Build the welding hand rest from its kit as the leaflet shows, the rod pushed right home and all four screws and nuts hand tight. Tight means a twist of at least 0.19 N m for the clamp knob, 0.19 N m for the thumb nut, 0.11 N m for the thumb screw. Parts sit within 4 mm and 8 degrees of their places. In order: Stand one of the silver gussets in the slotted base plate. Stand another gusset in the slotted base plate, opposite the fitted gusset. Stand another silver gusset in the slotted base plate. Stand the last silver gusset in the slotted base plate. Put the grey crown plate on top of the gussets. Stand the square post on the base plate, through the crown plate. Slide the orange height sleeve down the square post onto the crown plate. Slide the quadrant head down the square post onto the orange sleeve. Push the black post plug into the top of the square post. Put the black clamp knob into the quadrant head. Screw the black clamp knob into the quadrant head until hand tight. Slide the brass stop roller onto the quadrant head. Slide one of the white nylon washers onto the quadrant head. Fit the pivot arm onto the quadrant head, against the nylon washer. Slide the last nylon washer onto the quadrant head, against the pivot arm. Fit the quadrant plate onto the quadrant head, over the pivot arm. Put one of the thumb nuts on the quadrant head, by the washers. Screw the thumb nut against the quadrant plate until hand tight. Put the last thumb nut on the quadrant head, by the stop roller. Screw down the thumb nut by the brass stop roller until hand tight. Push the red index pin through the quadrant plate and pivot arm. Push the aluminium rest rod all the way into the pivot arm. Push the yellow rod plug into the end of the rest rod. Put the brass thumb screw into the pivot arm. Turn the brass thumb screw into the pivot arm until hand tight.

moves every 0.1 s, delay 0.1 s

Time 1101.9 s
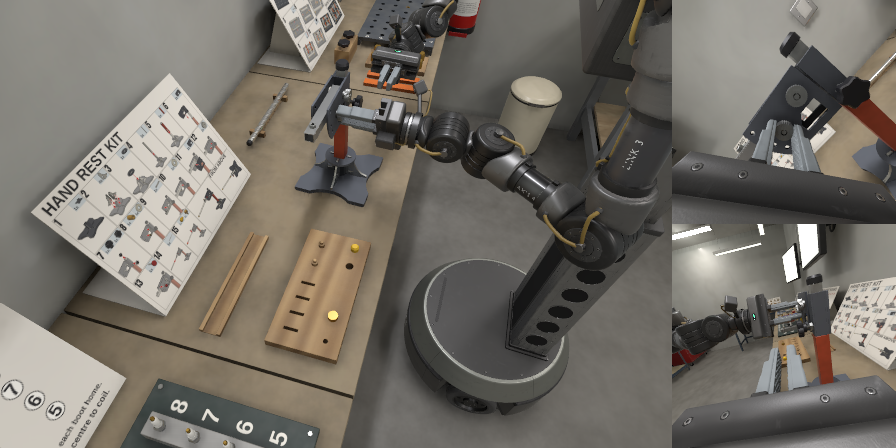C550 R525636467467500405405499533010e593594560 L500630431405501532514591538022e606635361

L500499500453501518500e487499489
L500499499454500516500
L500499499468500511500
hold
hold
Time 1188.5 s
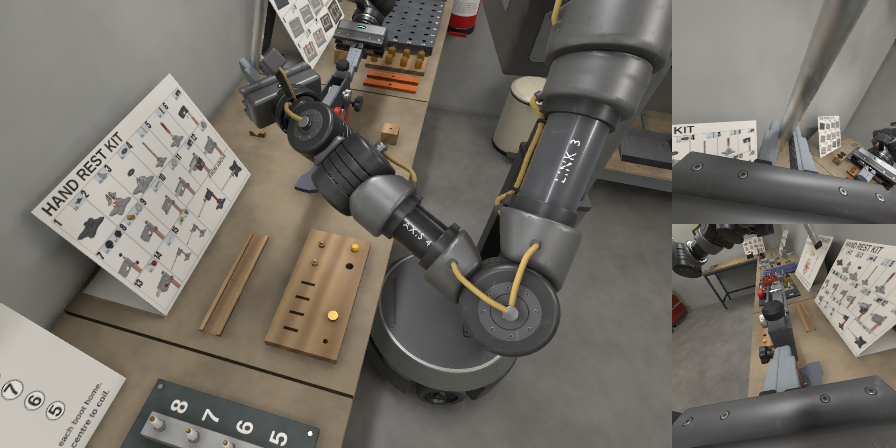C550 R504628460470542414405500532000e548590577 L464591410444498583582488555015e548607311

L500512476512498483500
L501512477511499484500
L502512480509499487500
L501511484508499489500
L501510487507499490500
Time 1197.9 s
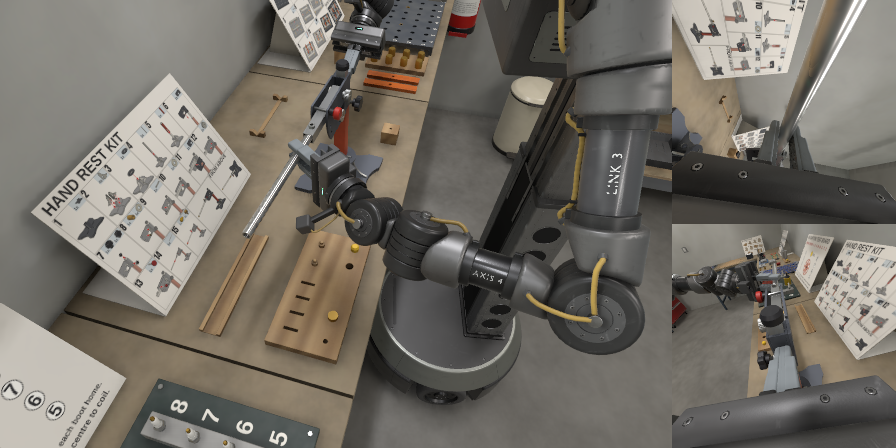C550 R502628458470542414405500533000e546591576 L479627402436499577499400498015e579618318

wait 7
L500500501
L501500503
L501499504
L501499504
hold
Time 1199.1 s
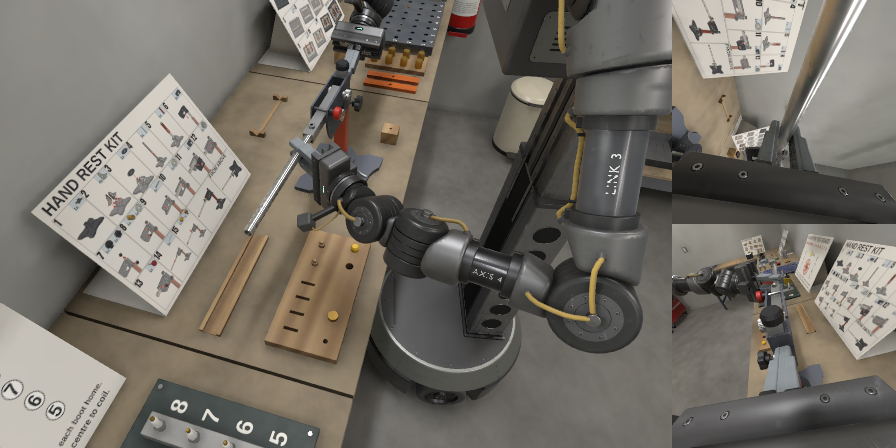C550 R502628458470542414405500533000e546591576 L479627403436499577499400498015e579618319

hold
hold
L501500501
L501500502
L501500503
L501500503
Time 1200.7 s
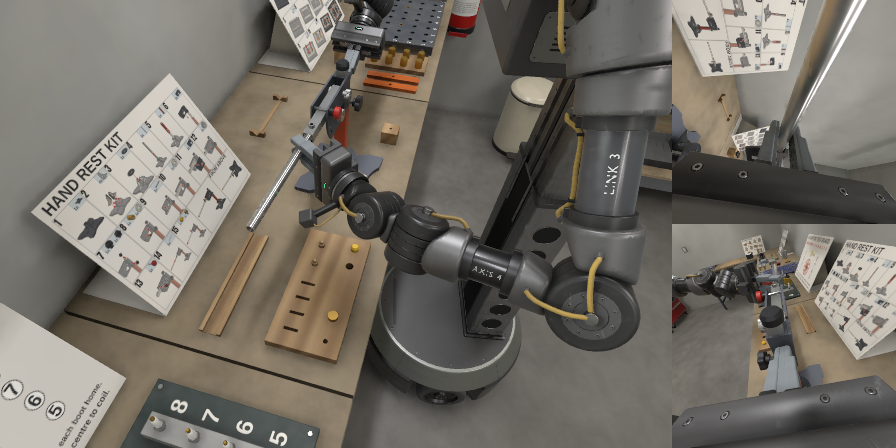C550 R502628458470542414405500533000e546591576 L480627404436499577499400498015e580619320

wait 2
L500500501500500500500
hold
L501500502
L501500503
L501499504
L501499505
hold
L502500504
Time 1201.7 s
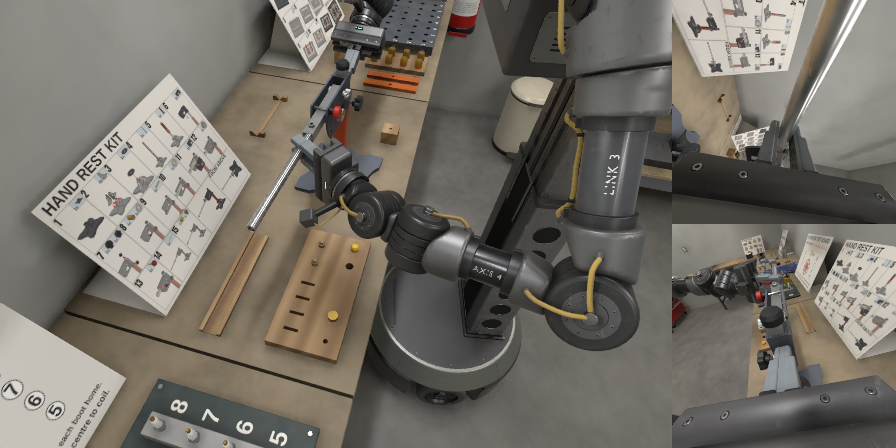C550 R502628458470542414405500533000e546591576 L480627405435499576499400498015e580619321

hold
hold
R500500498
R500501497 L502500505
R499501496
R499501496 L502500506
R499501495
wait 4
R499501497 L502500505
R499500498 L502500504
R500501500 L501500503
L501500502500501500525
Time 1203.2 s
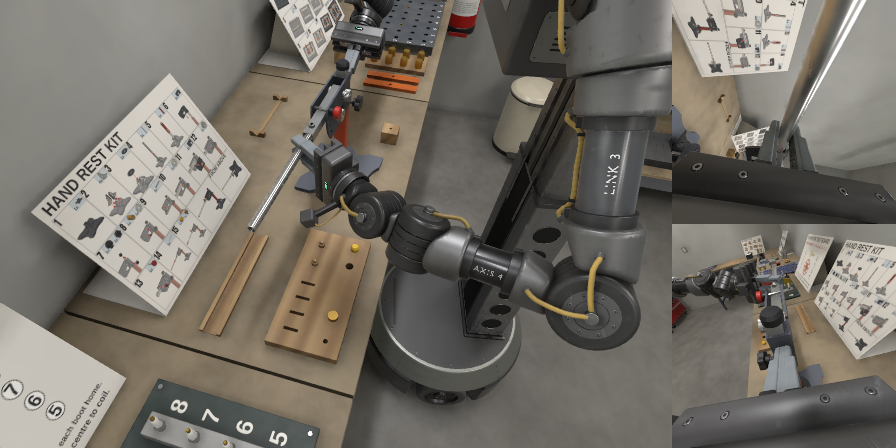C550 R502628458470542414405500533000e546591576 L480627404435499576499400498015e580619321

R500501501
hold
L500500500
hold
hold
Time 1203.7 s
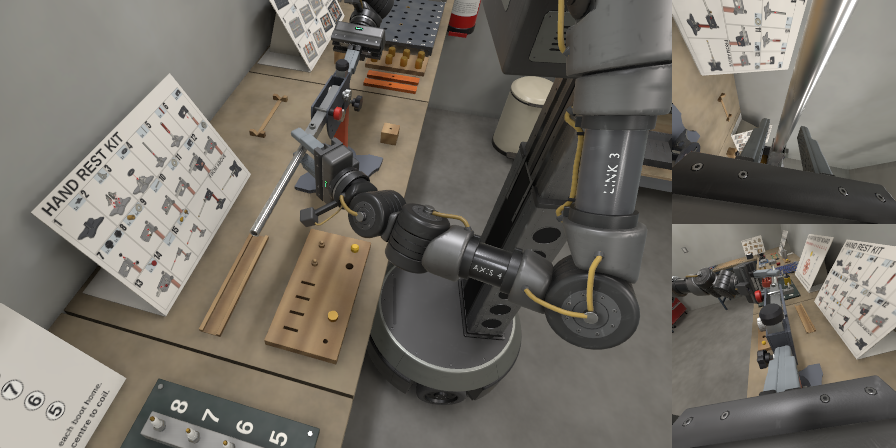C550 R502628458470542414405500533000e546591576 L480627405436499577499400498040e580619321

hold
hold
hold
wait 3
L507500491
L513500483
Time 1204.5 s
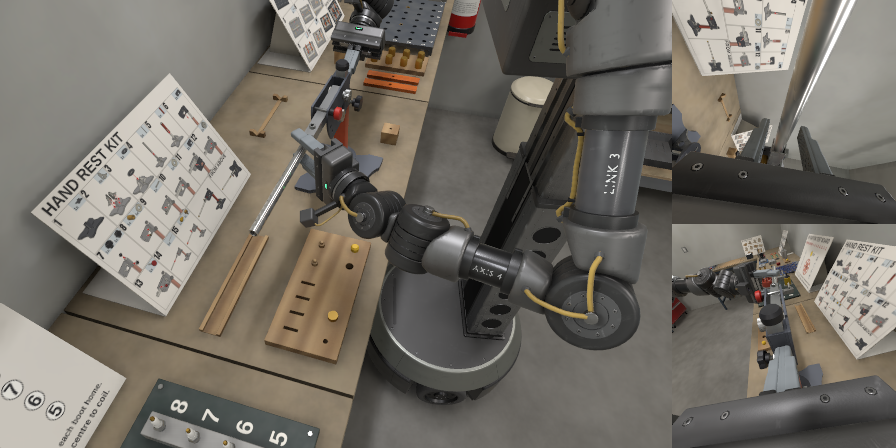C550 R502628458470542414405500533000e546591576 L480627405436499577499400498040e580619321

L518501478
L517502479499500500494
L514509489494500501500
L509517499488500502500
L506523506484501502500
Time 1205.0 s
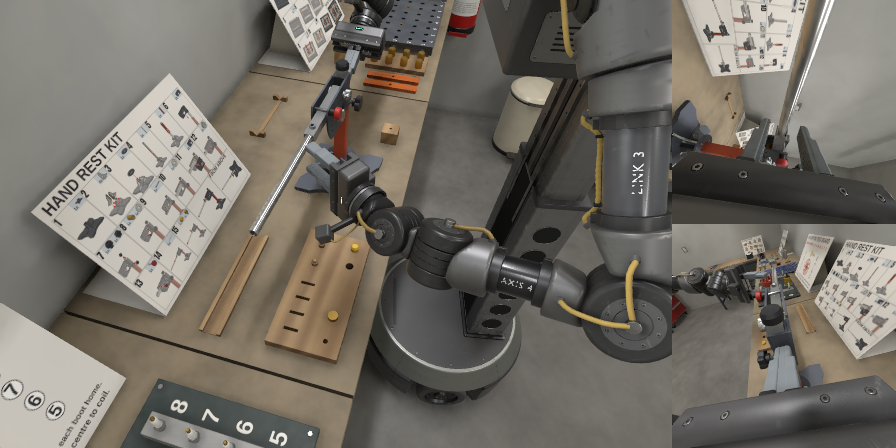C550 R502628458470542414405500532000e546591576 L487628396436501577499400501034e587613314

L505524506482502503500
L506524505482502503500
L507524504483502502500
L508523503483503502500
L508522503483504502500
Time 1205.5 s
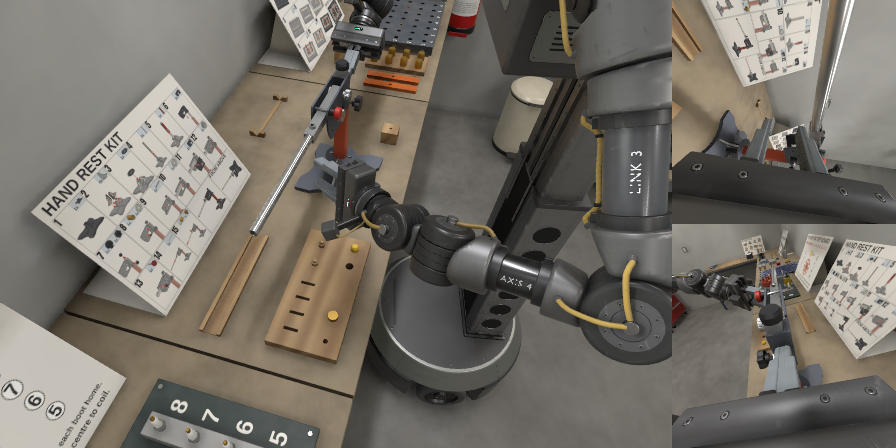C550 R502628458470542414405500533000e546591576 L490640399437520575504404529034e586613313

L507521502483504503500
L507521501484504503500
L507521499483504503500
L507521498483505502500
L506519498483505502500
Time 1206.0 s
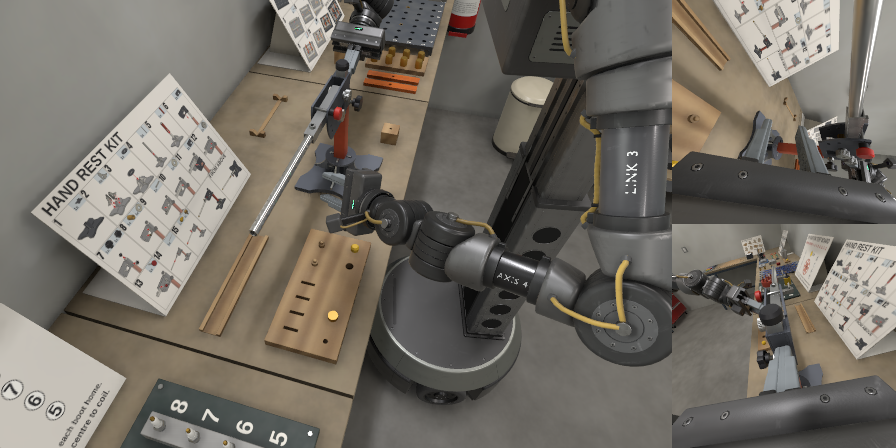C550 R502628458470542414405500533000e546591576 L494650400441538571511416554034e584612312

L506519498484505502500
L507519498484506502500
L507519498484506502500
L507519497484507502500
L508519498484507502500
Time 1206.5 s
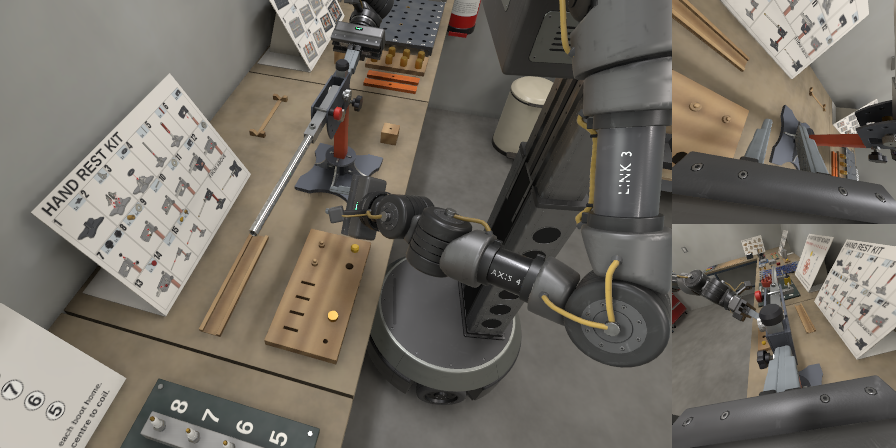C550 R502628458470542414405500533000e546591576 L497660399445554564520434573034e582612312

L508518497484507502500
L508516497484507502500
L508515496484507502500
L509515496485508502500
L508516495485508502500
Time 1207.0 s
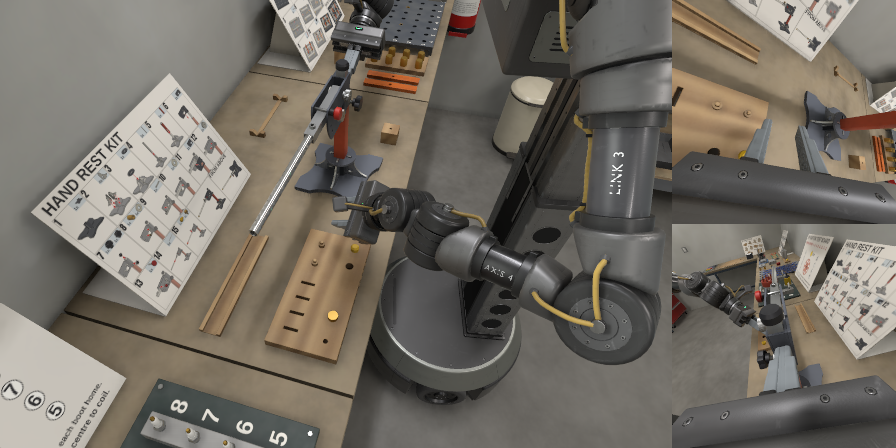C550 R502628458470542414405500533000e546591576 L501668397450568553531457585034e579614313

L507516494485508501500
L507514493485508501500
L507513492484508501500
L508513491484509501500
L508512491485509501500
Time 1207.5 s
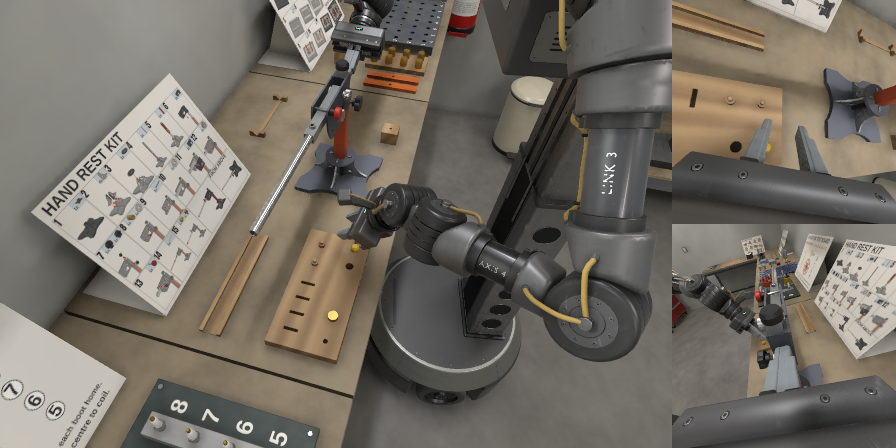C550 R502628458470542414405500533000e546591576 L504675394455579541544480587034e578615315

L508511491486509500500
L507510491487508500500
L505507494491505500500
hold
hold
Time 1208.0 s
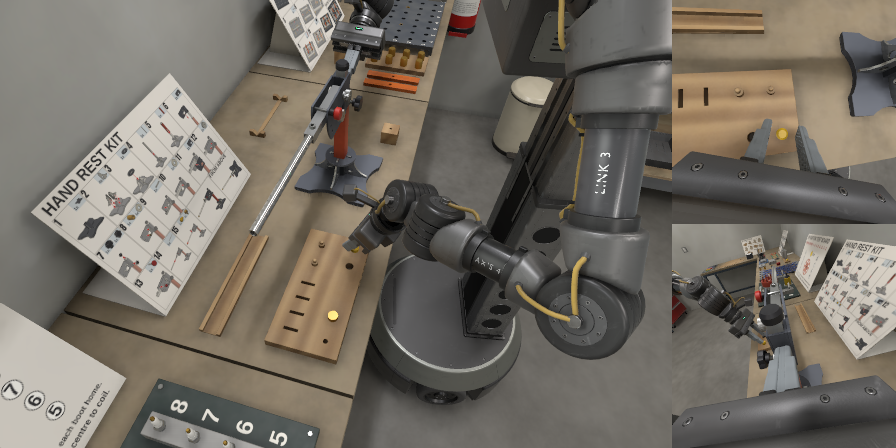C550 R502628458470542414405500533000e546591576 L508681390459587528556499583034e576615315

hold
L500505500500500500496
L501510500
L502513500
L502512500
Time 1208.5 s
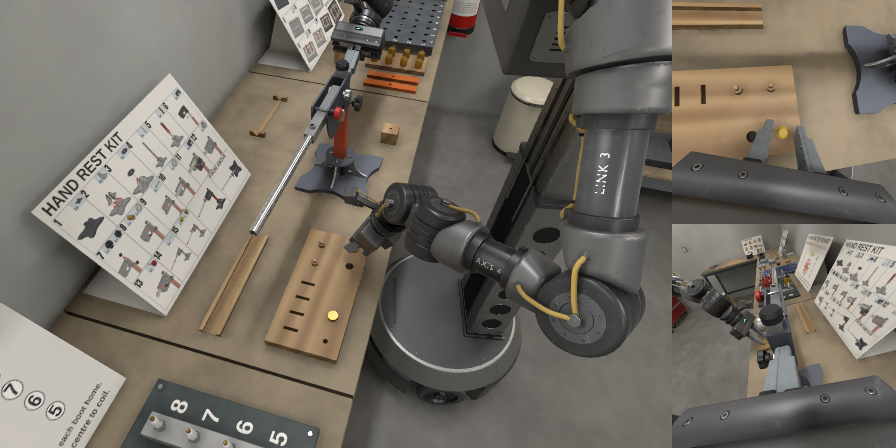C550 R502628458470542414405500533000e546591576 L508683390459587528556500583030e577616316

L502508500
L501504500
hold
hold
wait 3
L499500501500500500477
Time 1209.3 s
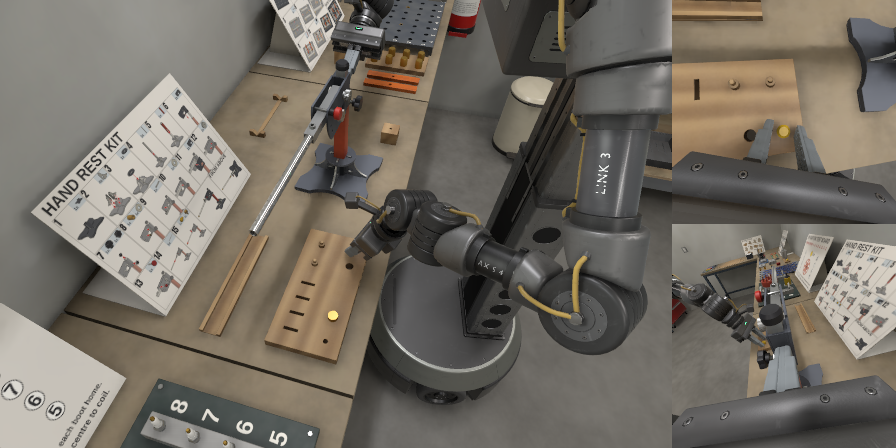C550 R502628458470542414405500533000e546591576 L509686390459587528556500583030e578617317

hold
hold
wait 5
L500500499
hold
hold
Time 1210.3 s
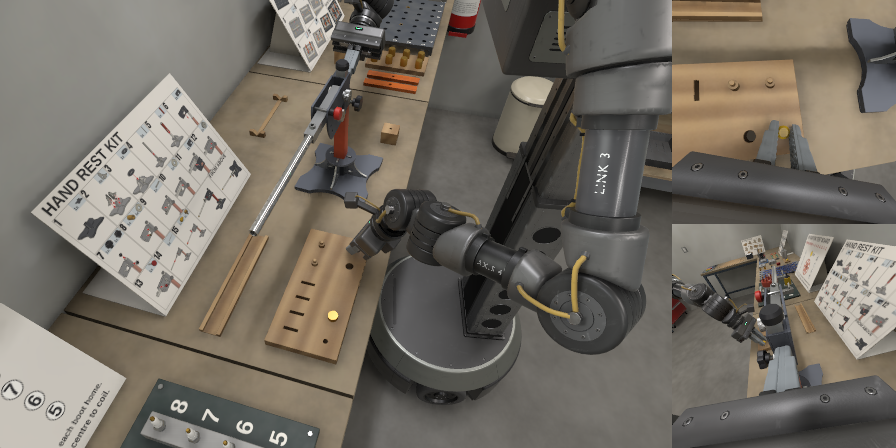C550 R502628458470542414405500533000e546591576 L508686390459587528556500583016e578617318

hold
L500498500
L500496500
L500495500
L500495500
L500495500
L500494500
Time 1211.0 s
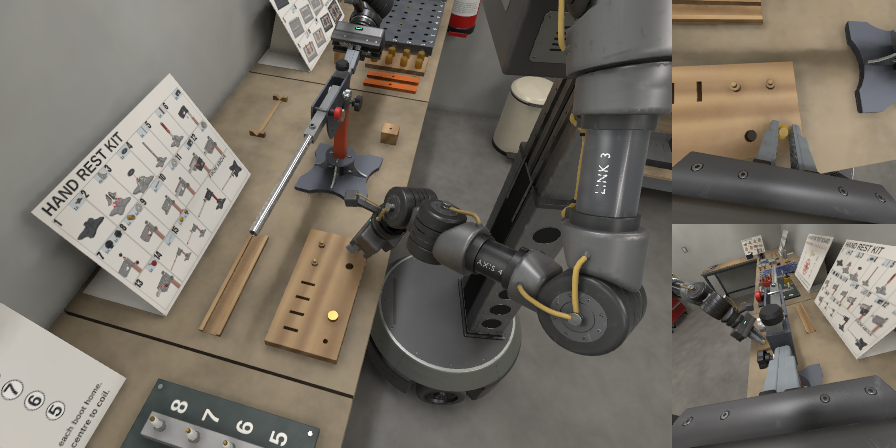C550 R502628458470542414405500533000e546591576 L509684390459587528556500583016e578617317

L500490500e495496494
L500486500
L500489500
hold
hold
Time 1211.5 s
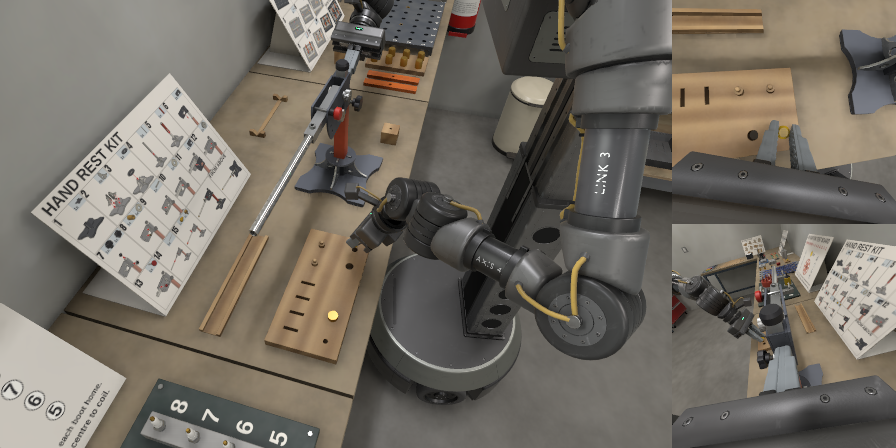C550 R502628458470542414405500533000e546591576 L508680390459587528556500583016e576615315

hold
L496498496506497500500
L491497492512495500500
L488495489516494499500
L488494489516494499500
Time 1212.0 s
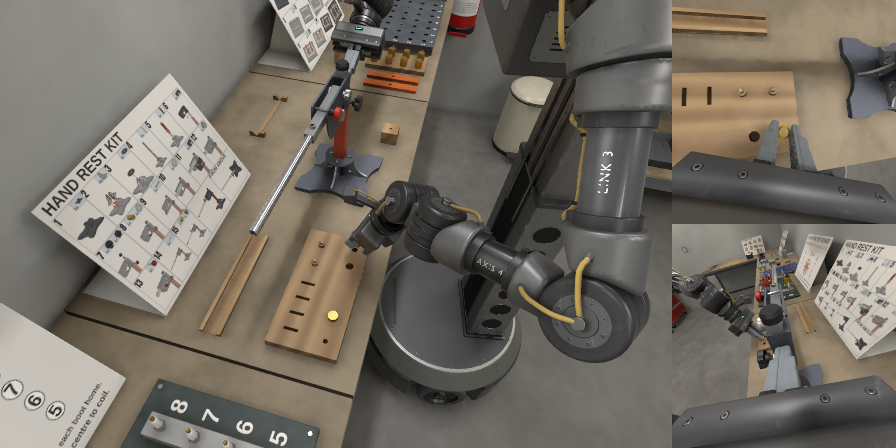C550 R502628458470542414405500533000e546591576 L507679389458585532553494585016e576613313

L487493487516493499500
L487492487515494498500
L487490486515494498500
L486489485515495498500
L486489484516495498500
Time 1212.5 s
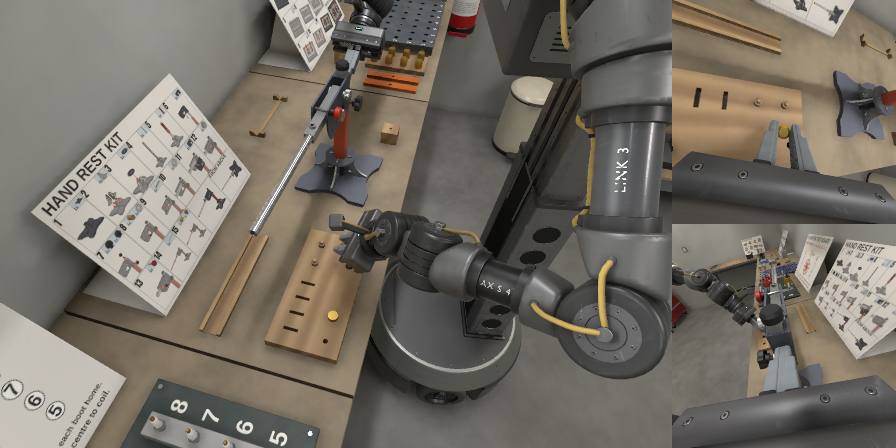C550 R502628458470542414405500533000e546591576 L501675383456575549544470585016e576606306

L485488483516495497500
L485487482516495497500
L485485481516495497500
L485482478516496497500
L485480475516496496500
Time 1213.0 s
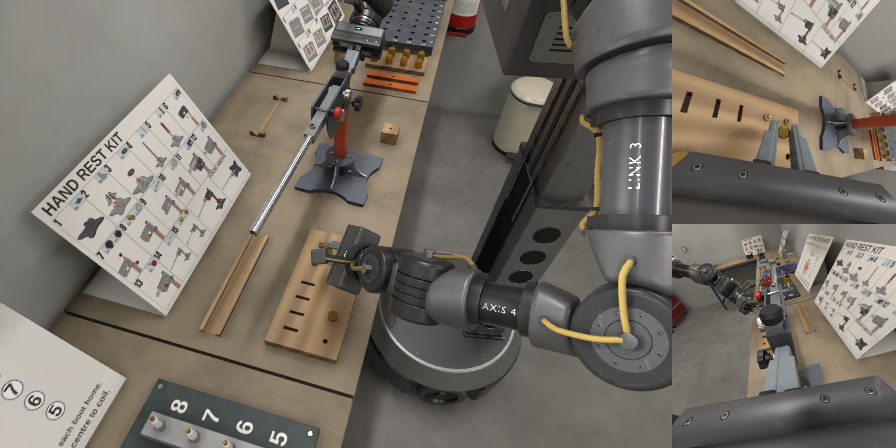C550 R502628458470542414405500533000e546591576 L494669375454562563535447577016e575601301

L484479474515497496500
L483478474515498496500
L482477475516498496500
L482477476516498495500
L483477478516499495500
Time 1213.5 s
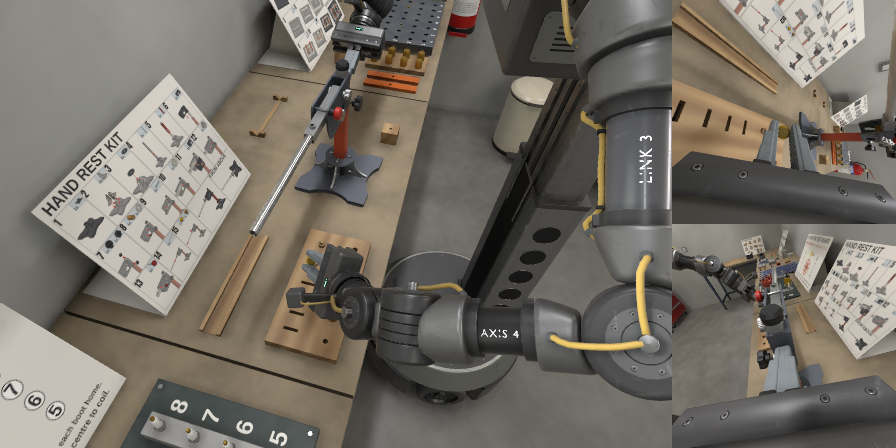C550 R502628458470542414405500533000e546591576 L486659362454547576527426562016e572595296

L482477479516500495500
L481476479516501495500
L481475478516502494500
L481475478515502494500
L481476479514503494500
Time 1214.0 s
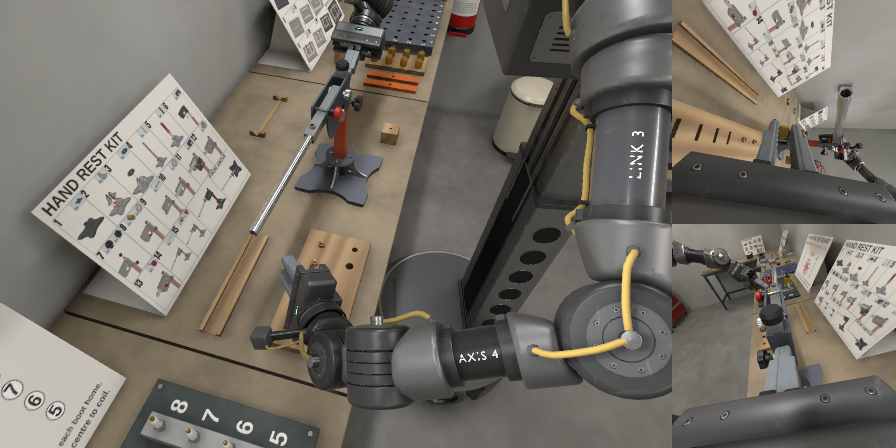C550 R502628458470542414405500533000e546591576 L477647351458529586519410539016e563592296

L481477482514504494500
L482478486515506493500
L484481491514506493500
L486483496512507493500
L488486501511508493500
